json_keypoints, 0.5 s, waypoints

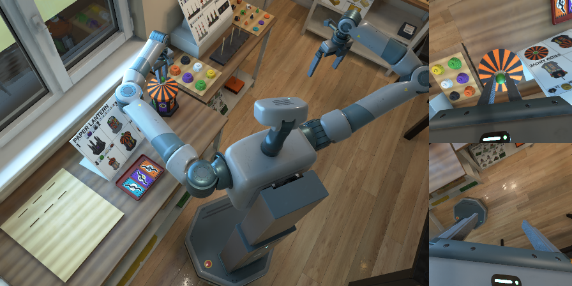R 360 -484 475, 0 0 -100, 0 -100 0, 128. L 749 147 238, 0 0 -100, -38 93 0, 27. Base. Camera -291 456 1490, 42 -28 -87, -41 -91 9
{"right": {"points": [360.6, -484.1, 595.0, 360.3, -409.8, 475.1, 360.4, -557.8, 474.8]}, "left": {"points": [749.2, 147.4, 358.0, 740.3, 168.9, 238.0, 757.9, 125.6, 238.0]}, "base": [0.0, 0.0, 0.000]}

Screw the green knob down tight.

{"right": {"points": [360.4, -483.9, 595.1, 360.2, -409.7, 475.2, 360.3, -557.7, 475.0]}, "left": {"points": [750.4, 147.3, 358.0, 754.9, 156.1, 238.0, 745.0, 138.7, 238.0]}, "base": [0.1, -0.1, 0.000]}
